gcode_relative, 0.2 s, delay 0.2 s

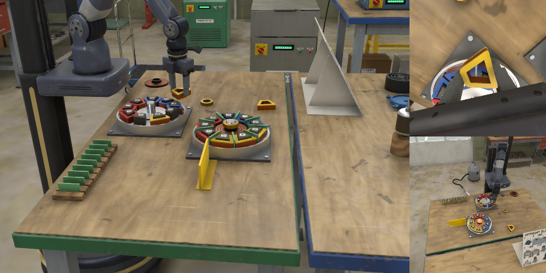R 430 -139 94, 0 1 -100, 85 -53 0, 52. Base. Camera 742 -1641 641, -13 89 -43, 99 14 -3

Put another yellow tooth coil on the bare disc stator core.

G91 G1 X-4.2 Y-31.4 Z-1.9 A-0.2 B-0.4 C3.8 S43.6
